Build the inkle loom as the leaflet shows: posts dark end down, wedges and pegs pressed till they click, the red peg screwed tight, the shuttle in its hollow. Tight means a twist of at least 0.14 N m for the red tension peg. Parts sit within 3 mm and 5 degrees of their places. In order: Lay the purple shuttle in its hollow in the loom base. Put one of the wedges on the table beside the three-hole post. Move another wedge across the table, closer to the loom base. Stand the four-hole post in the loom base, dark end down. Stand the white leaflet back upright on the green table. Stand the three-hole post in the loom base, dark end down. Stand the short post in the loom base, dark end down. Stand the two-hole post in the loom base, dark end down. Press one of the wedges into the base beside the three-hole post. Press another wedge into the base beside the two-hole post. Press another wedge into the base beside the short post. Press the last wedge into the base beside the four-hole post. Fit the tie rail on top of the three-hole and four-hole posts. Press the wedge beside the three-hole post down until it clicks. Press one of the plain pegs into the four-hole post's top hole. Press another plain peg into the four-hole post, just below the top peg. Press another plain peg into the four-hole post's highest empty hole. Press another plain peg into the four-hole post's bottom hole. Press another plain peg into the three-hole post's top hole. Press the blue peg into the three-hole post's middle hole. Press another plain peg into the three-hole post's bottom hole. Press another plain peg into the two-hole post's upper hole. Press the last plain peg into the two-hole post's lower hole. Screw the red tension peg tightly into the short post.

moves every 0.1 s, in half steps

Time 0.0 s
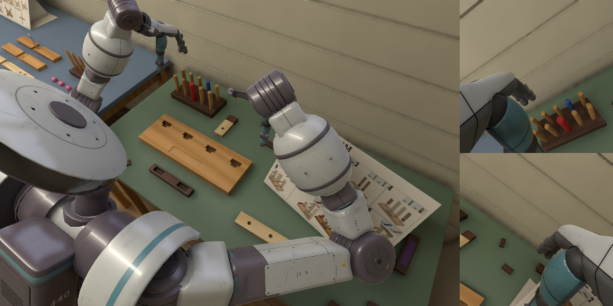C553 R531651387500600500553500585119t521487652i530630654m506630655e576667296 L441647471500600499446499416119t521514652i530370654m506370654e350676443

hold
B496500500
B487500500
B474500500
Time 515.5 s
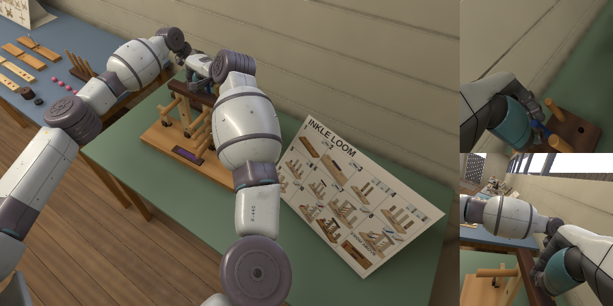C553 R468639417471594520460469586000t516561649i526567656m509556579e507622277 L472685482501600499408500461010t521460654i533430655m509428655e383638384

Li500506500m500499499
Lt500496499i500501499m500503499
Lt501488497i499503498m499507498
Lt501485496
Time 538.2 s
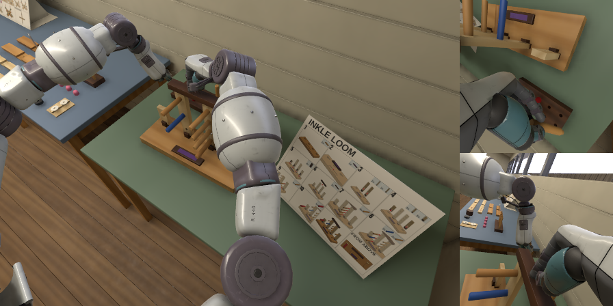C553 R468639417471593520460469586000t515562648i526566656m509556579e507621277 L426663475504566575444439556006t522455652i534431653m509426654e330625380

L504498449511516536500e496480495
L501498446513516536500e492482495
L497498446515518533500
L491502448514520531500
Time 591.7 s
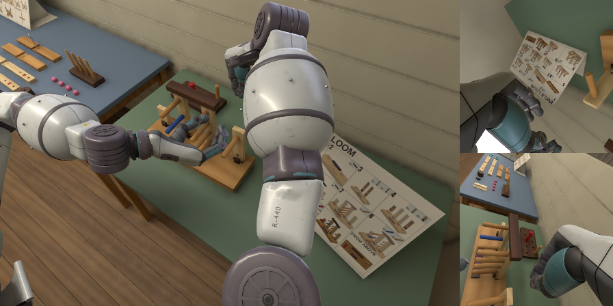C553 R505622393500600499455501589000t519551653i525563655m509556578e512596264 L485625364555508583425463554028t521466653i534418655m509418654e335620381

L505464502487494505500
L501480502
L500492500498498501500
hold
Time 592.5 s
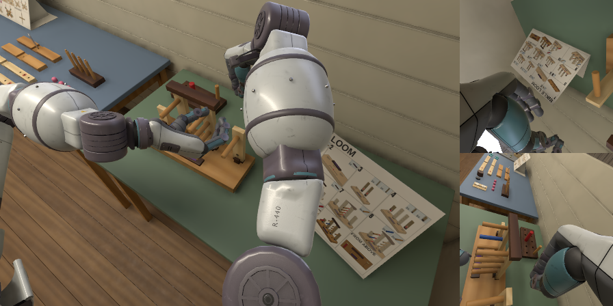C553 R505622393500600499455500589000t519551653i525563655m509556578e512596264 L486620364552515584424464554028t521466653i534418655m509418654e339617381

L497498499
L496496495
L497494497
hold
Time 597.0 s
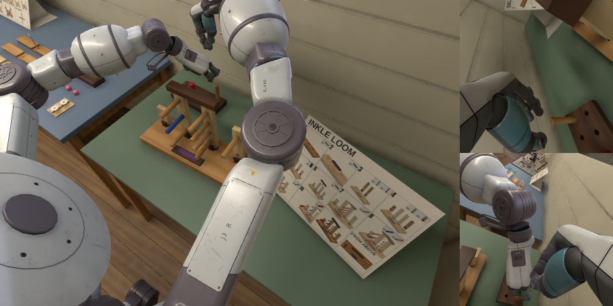C553 R480622453500600499434501575000t519551653i525563655m509556578e519596330 L472666469514584552406494535030t521467653i534417655m509417654e339626407

L538546526472474500500
L532544518472476500500
L530532517477478500500
L522524513483482500500
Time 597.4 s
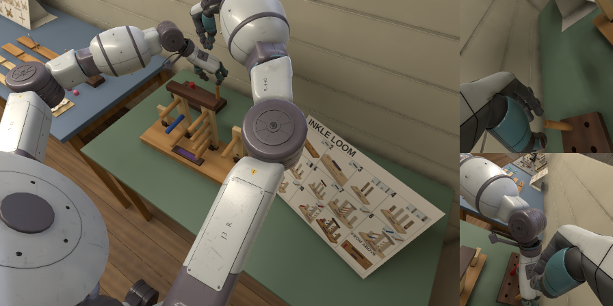C553 R480622453500600499434500575000t519551653i525563655m509556578e519596330 L478674473506593536402499519030t521467653i534417655m509417654e350627410

L516518509489486500500
L508510505493490498500
L505506502
L503502501
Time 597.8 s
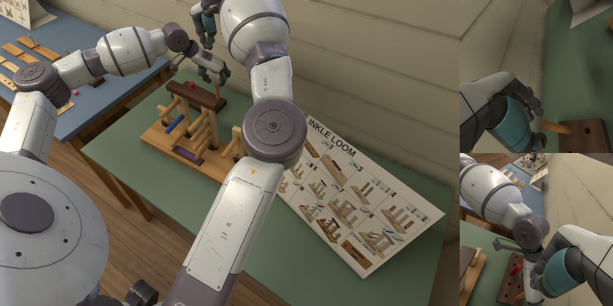C553 R480622453500600499434500575000t519551653i525563655m509556578e519596330 L480677474504595531401500512030t521467653i534417655m509417654e354628411

hold
hold
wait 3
L499500498
hold
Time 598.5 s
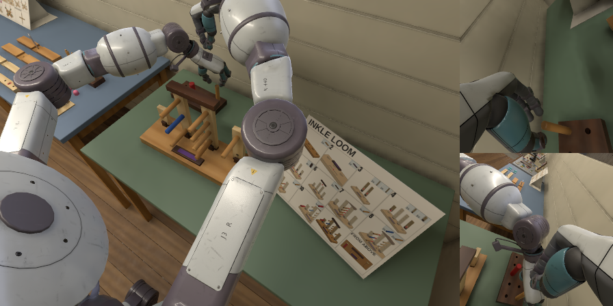C553 R480622453500600499434500575000t519551653i525563655m509556578e519596330 L481677474504595531401500512030t521467653i534417655m509417654e354628411

hold
hold
L503506501498500501500
L503514501496500501500
L504524499495500504500
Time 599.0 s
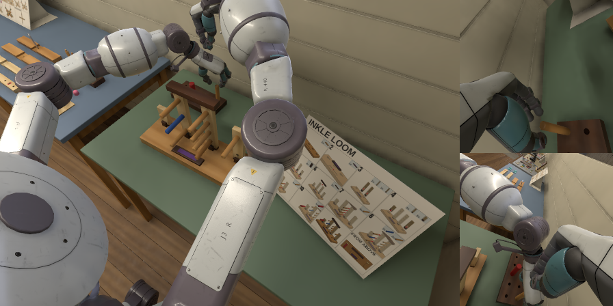C553 R480622453500600499434500575000t519551653i525563655m509556578e519596330 L481678474503595530401500512030t521467653i534417655m509417654e354628411

L504530499
L504530499
L501526502
L500518500e500498500
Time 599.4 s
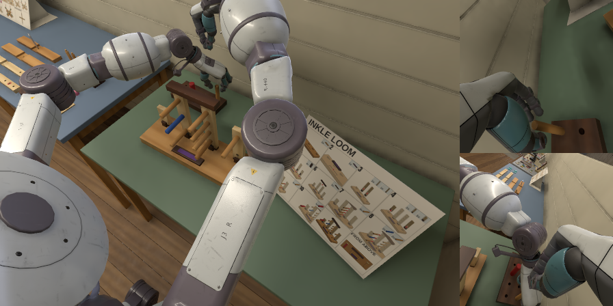C553 R480622453500600499434500575000t519551653i525563655m509556578e519596330 L481684474502596529401499512030t521467653i534417655m509417654e356631412

L498512501e500496500
L500506500
L500504500498500501500
hold
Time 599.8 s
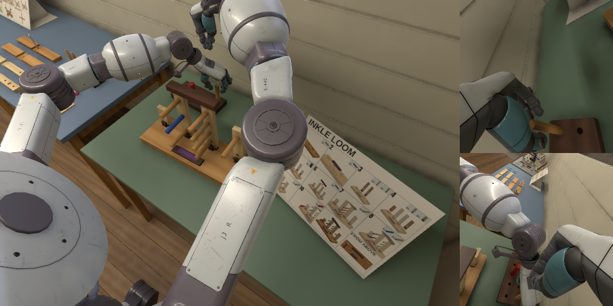C553 R480622453500600499434500575000t519551653i525563655m509556578e519595330 L481686474502596528401499512030t521467653i534417655m509417654e356630412

hold
hold
Lt500497500i500504500m500503500
Lt500495500i500505500m500504500
Li500506500m500504500
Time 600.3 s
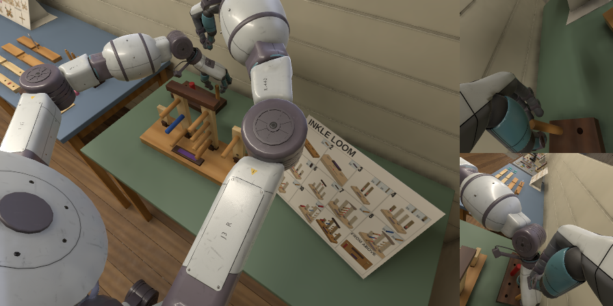C553 R480622453500600499434500575000t519551653i525563655m509556578e519595330 L481686474502596528401499512026t521465653i534420655m509419654e356630412

Lt500496500i500506500m500504500
Lt500496500i500506500m500504500
Li500506500m500504500
Lt500496500i499506500m500504500
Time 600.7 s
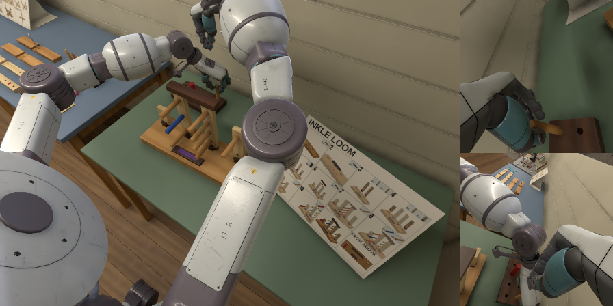C553 R480622453500600499434500575000t519551653i525563655m509556578e519595330 L481686474502596528401498512015t521460653i534427655m509424654e356630412

Lt500496500i499506500m500504500
Lt500496500i500506499m500504500
Lt500500499i500502499m501500500
Lt501493498i499504499m500502499
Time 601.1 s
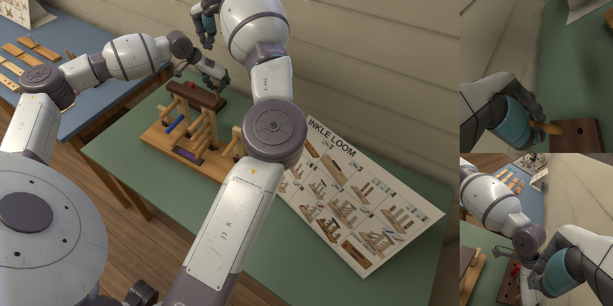C553 R480622453500600499434500575000t519551653i525563655m509556578e519595330 L481686474502596528401499512009t521459654i534432655m509427655e356630412

Lt502487496i498505498m500505497
Lt502482494i498508497m499508496
hold
Lt502484495i499508497m499508497
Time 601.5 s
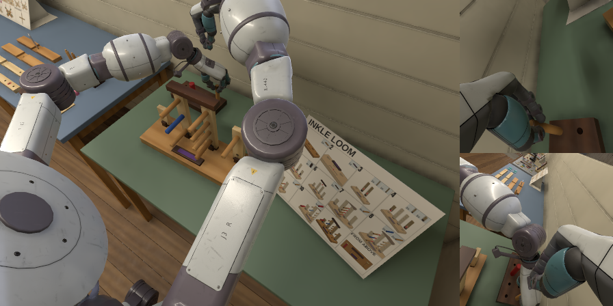C553 R480622453500600499434500575000t519551653i525563655m509556578e519595330 L481686474502596528401499512006t522456652i533433654m509427654e356630412

hold
hold
L500480500m500509496
L496458500502500499500
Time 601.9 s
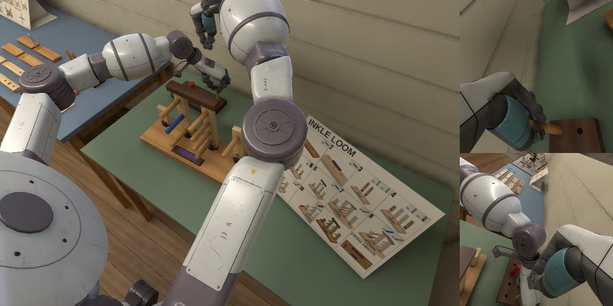C553 R480622453500600499434500575000t519551653i525563655m509556578e519595330 L481685474502596528401498512005t522456652i534433654m508426654e356630412

L482432496509500495500
L463422493518500491500t500491497i498504498m500507497
L443418489527502486500e405478476
L429426488532504482500
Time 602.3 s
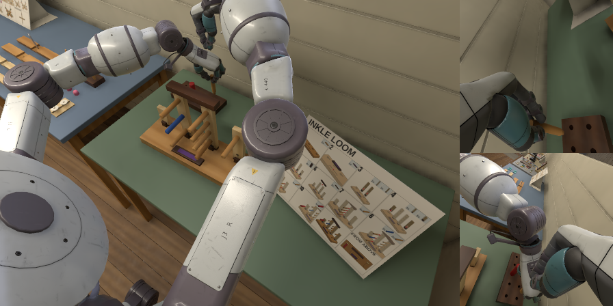C553 R480622453500600499434500575000t519551653i525563655m509556578e519595330 L475670473507592538401503512006t522456652i534433654m509426654e345626409

L420432487533504479500t501489497i499504499
L417440484533504481500
L411444478532504482500t501487496i499505498m499508496
L406448471528504483500t501485496i499506498
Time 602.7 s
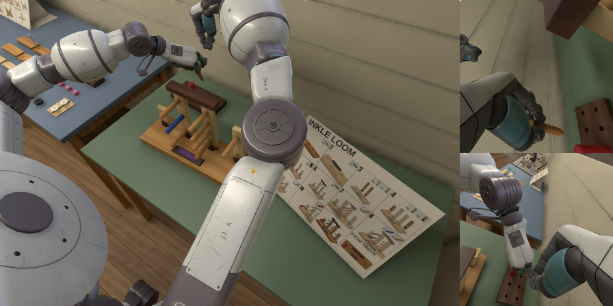C553 R480622453500600499434500575000t519551653i525563655m509556578e519596330 L459657471520579558402512517006t521456652i534433654m509427654e321627400

L399456463523504487500t501485495m499509496
L396464456518504491500
L398476451511502494500i498506498
L399482448
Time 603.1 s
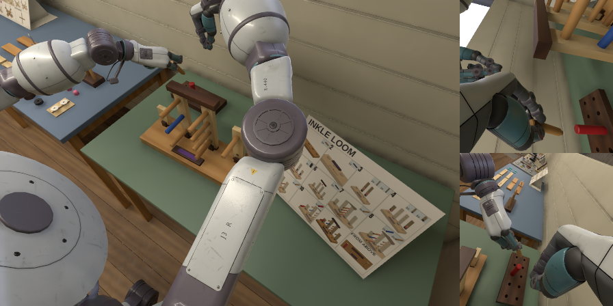C553 R479622453500600499434500575000t519551653i525563655m509556578e519596330 L439649463527568568404517521005t522455652i534434654m508426654e299631385

L402492443498500501500
L404498442493500503500
L411516444482498509500
L424528452473498514500
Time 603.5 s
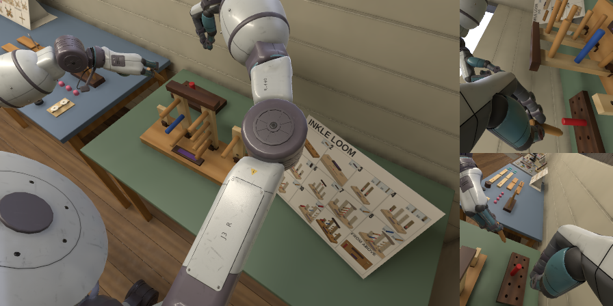C553 R480622453500600499434500575000t519551653i525563655m509556578e519596330 L422647452526570567404517520005t521455652i534434654m508426654e284633370

L452542464467498519500
L477550479463496520500
L496554489462496523500
L502554495463496522500
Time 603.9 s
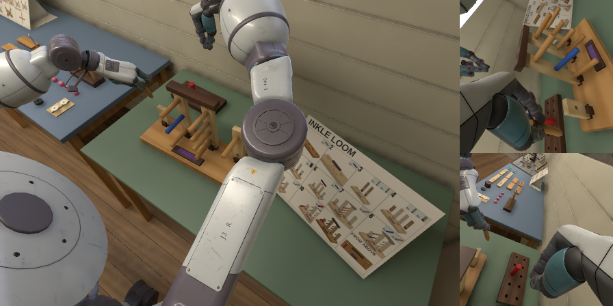C553 R480622453500600499434500575000t519551653i525563655m509556578e519595330 L413658444514587548401508514005t521456652i534434654m508426654e284633370

L507546495468496518500
L503538497473496514500
L501528497481498511500t501488496i499505498
L501520497486498507500t500491497i499504498m500507497
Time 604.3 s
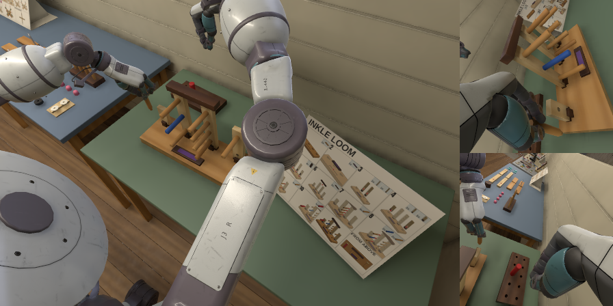C553 R480622453500600499434501575000t519551653i525563655m509556578e519595330 L413666443504595531401500512005t521456652i534434654m508427654e290633377

hold
L502502499496500501500i499503499
Lt501490497
hold
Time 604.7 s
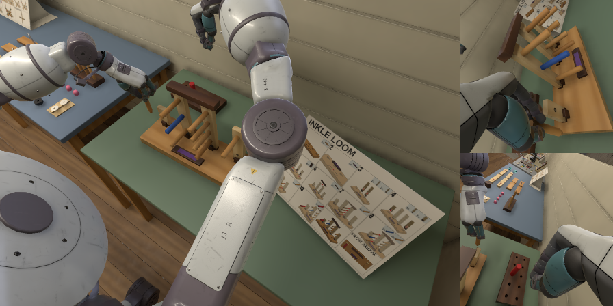C553 R480622453500600499434500575000t519551653i525563655m509556578e519595330 L413667443502596528401499512006t521456652i534433654m508427654e291633378

hold
hold
B498497501
B496493502
B494489504
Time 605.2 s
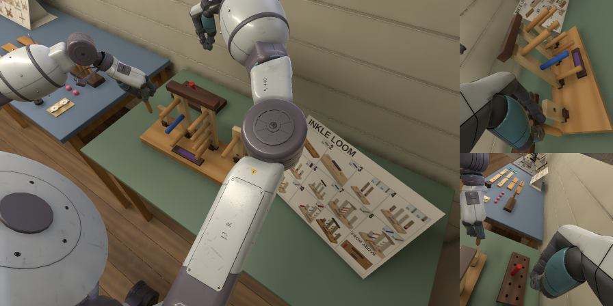C553 R479622452500600499433501575000t519551653i525563655m509556578e519596329 L413668442502596528401499511006t521456652i534433654m508427654e291633377

B492486505
B490483507
B488479508
B487476509
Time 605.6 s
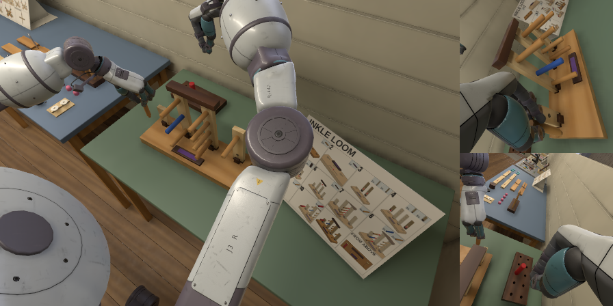C553 R479622446500600499432501573000t519551653i525563655m509556578e521595324 L413667435502596528400499510006t521456652i534433654m508427654e292633368

B485473510
B484470511
B482468512
B481466513
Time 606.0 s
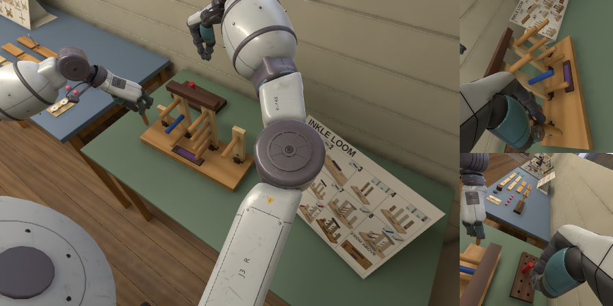C553 R479622438500600499430501572000t519551653i525563655m509556578e524595315 L413667425501596528400499507006t521456652i534433654m508427654e294633353

B479464514
B479461515
B478460515
B477458515
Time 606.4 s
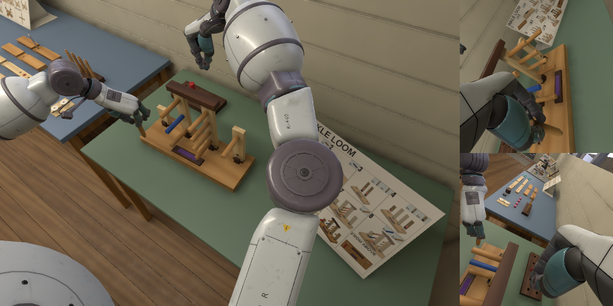C553 R478622424500600499427501568000t519551653i525563655m509556578e528595305 L413667408500596528400499503006t521456652i534433654m508427654e297633332

B477458515
B477457516
B477457517
B476457516
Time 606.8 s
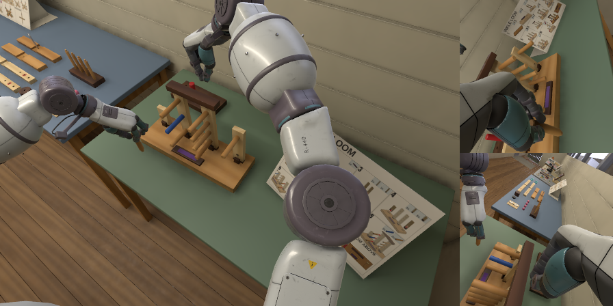C553 R479622409500600499424501565000t519551653i525563655m509556578e534595293 L414667390498596528400499498006t521456652i534433654m508427654e302633310

B476458516
B477458515
B478459516
B478460515
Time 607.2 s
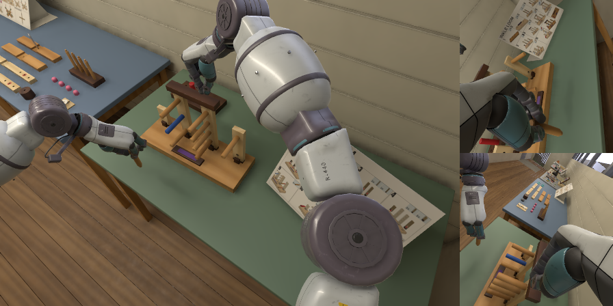C553 R480621395500600499421500562000t519551653i525563655m509556578e540595281 L416667373497596528400499494006t521456652i534433654m508427654e308633288

B479462514
B480464513
B481467513
B482469512
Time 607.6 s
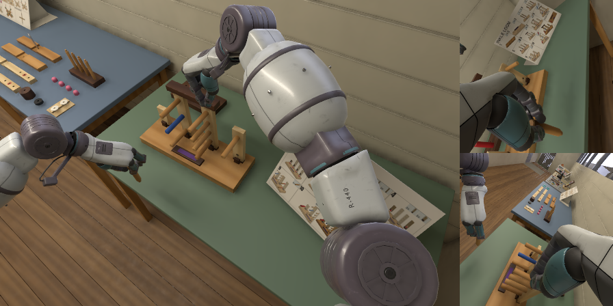C553 R482621383500600499419500559000t519551653i525563655m509556578e546595271 L419667358496596528401499490006t521456652i534433654m508427654e313633269

B484472511
B486474509
B488477508
B489480507
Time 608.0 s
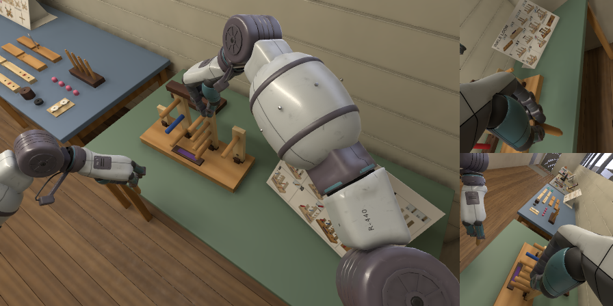C553 R483621374500600499418500557000t519551653i525563655m509556578e551595264 L421667348495596528401499487006t521456652i534433654m508427654e318633256

B491484506
B493488505
B495492504
B497495502
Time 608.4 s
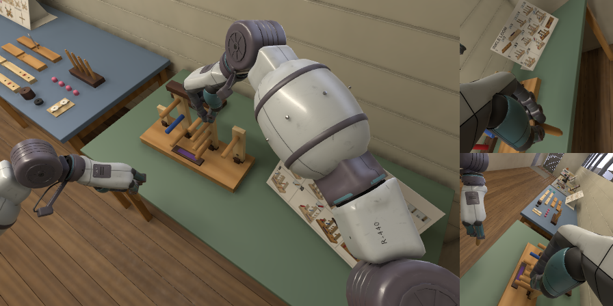C553 R483621369500600499417500555000t519551653i525563655m509556578e553595260 L422667342495596528401499486006t521456652i534433654m508427654e320633249

hold
hold
hold
hold
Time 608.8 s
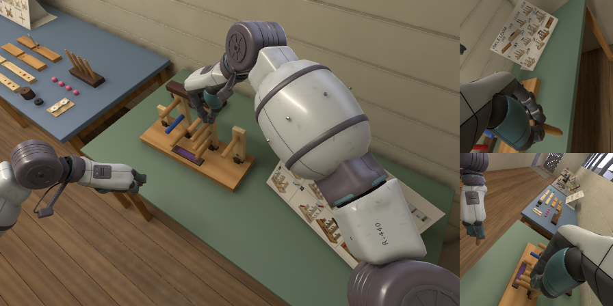C553 R484622369500600499417500555000t519551653i525563655m509556578e553595260 L422667342495596527401499486006t521456652i534433654m508427654e320633249

hold
Lt500490497m500508497
hold
hold
R507512514501506497500
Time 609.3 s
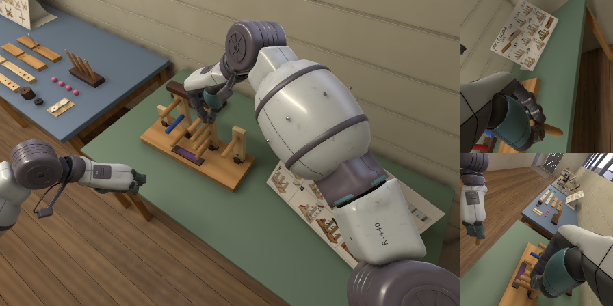C553 R484622369500600499417500555000t519551653i525563655m509556578e553595260 L422667342495596527401499486006t521456652i534433654m509427654e321633249

R517526528502514495500
R528542547503524490500
R537554559505530490500
R547564563504534492500e491518505
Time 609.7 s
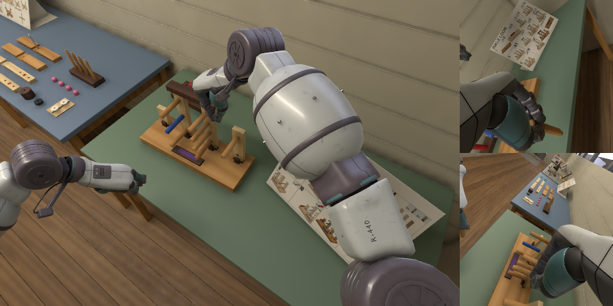C553 R489629377505600500425504567000t519551653i525563655m509556578e551598261 L422667342495596527401499486006t521456652i534433654m509427654e321633249

R553570561504538499500e503520507
R560570557503540503500
R559568548503538507500
R550566537502532510500
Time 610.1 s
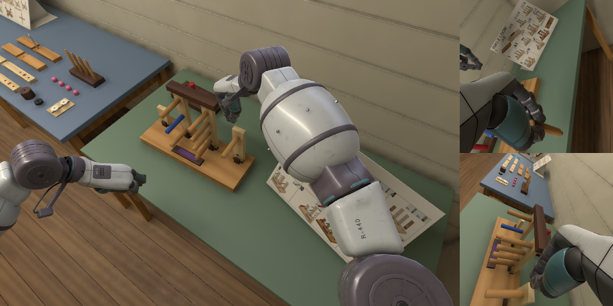C553 R500642388504600500445502584000t519551653i525563655m509556578e552603263 L422667342495596527401499486006t521456652i534433654m509427654e321633248

R536562527501524508500
R519552516501514504500
R507540506e514510497
R502522499
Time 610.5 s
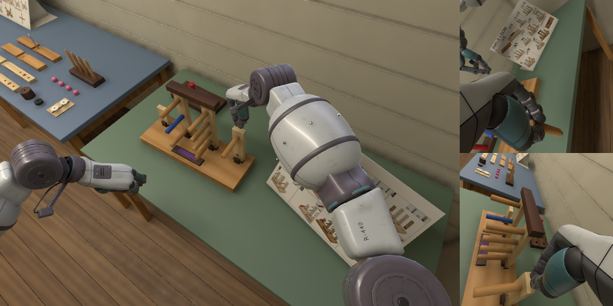C553 R505653392500600500455500589000t519551653i525563655m509556578e555608263 L422667342495596527401499486006t521456652i534433654m509427654e321633248

R502506499
hold
hold
hold
R499504503
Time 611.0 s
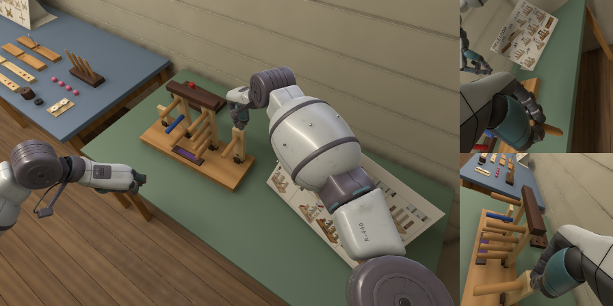C553 R505654392500600500455500589000t519551653i525563655m509556578e556608263 L422667342495596527401499486006t521456652i534433654m509427654e321633248

R500506504498498501500
R498510505
R500512506
R500510504
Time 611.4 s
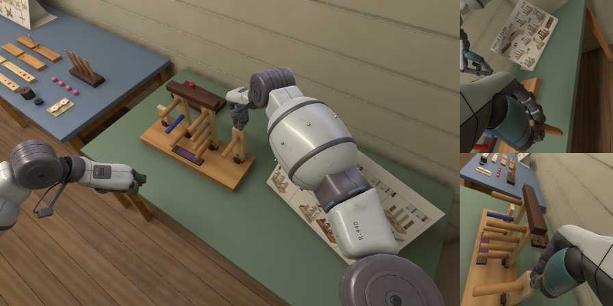C553 R505656393500600499454501589000t519551653i525563655m509556578e554610264 L422667342495596527401499486006t521456652i534433654m509427654e321633248

R501508502
hold
hold
hold
hold
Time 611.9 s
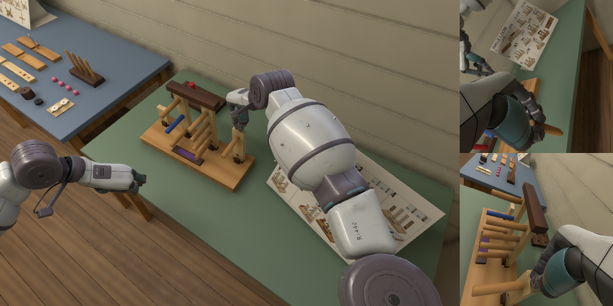C553 R505657393500600499454501589000t519551653i525563655m509556578e554610264 L422667342495596527401499486006t521456652i534433654m509427654e321633248

R500506500
R500512500
R500516500
R501516502
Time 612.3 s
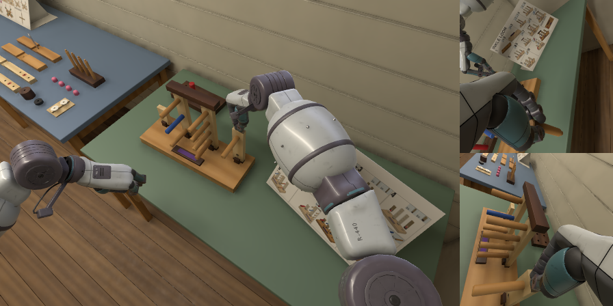C553 R504658393499600500454500589000t519551653i525563655m509556578e554611264 L422667342495596528401499486006t521456652i534433654m509427654e321633248

R503522503
R504528505
R505532509
R506536511
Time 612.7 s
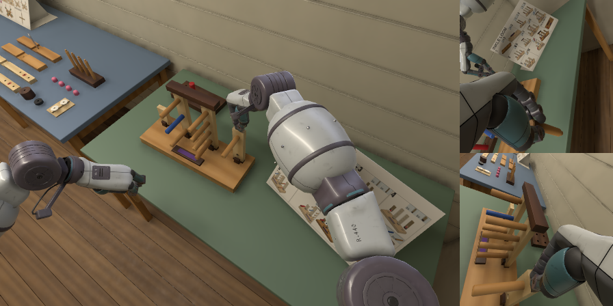C553 R505658393499600500454499589000t519551653i525563655m509556578e554612265 L422667341495596528401499486006t521456652i534433654m509427654e320633248

R506538511
R506540511
hold
R504542509
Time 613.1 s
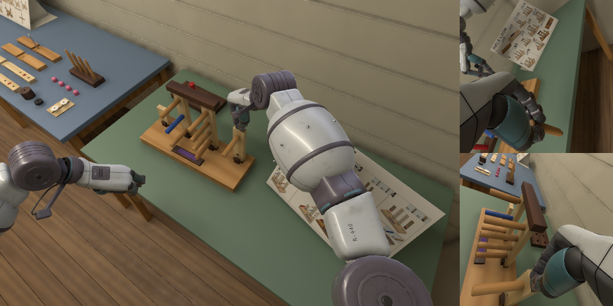C553 R505658394499600500454500589000t519551653i525563655m509556578e552613265 L422667341495596528401499486006t521456652i534433654m509427654e320633248

hold
hold
L518500513502496495500
L537496518507490491500
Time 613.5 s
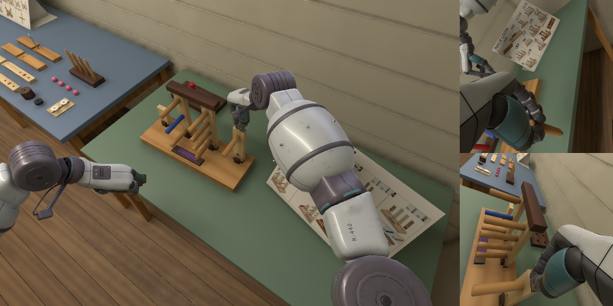C553 R505658394499600500454500589000t519551653i525563655m509556578e552613265 L424666342496596529401501484006t521456652i534434654m509427654e321633249

L560492524511484485500
L577490529515480482500m500509496
L585490532515476477500t500488496m500510495
L587494533514474475500t500486496i499505498
